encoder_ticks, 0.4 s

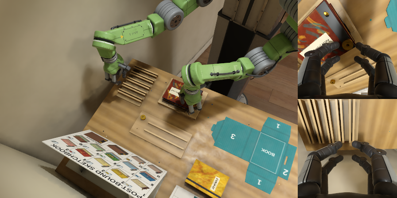R joints 14 -14 82 41 128 138 102, 499 -298 122, 0 0 -100, 98 21 0, 20, tips 19 -18 146, 18 18 147, -18 18 146, -18 -18 146. L joints -28 -23 55 82 116 152 31, 387 32 73, 0 0 -100, 40 92 0, 34, tips 18 25 147, 18 -25 147, -18 -25 147, -18 25 147. Torso joints 752. Base. Camera 779 252 1014, -28 -36 -89, -66 75 -9
2203,1884,2976,2512,3504,3615,3206,20,19,-18,146,18,18,147,-18,18,146,-18,-18,146,1724,1787,2674,2985,3371,3779,2402,34,18,25,147,18,-25,147,-18,-25,147,-18,25,147,752,0,0,2048

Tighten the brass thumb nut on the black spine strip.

2203,1884,2966,2517,3510,3606,3212,19,19,-18,146,18,18,147,-18,19,146,-18,-18,147,1753,1785,2637,3028,3360,3794,2985,34,18,25,147,18,-26,147,-18,-24,147,-18,25,147,756,0,0,2048
